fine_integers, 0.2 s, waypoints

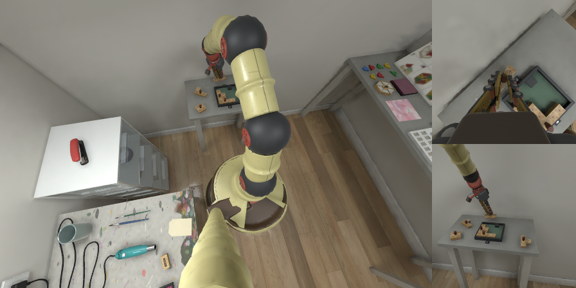R 739 -160 82, 22 -30 -93, -81 -59 0, 14. Camera 31 169 817, 33 -14 -93, -39 -92 0
73894,-16018,8173,26099,-13207,5030,1419

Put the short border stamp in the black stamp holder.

71448,-17488,8108,28166,-9374,5362,0
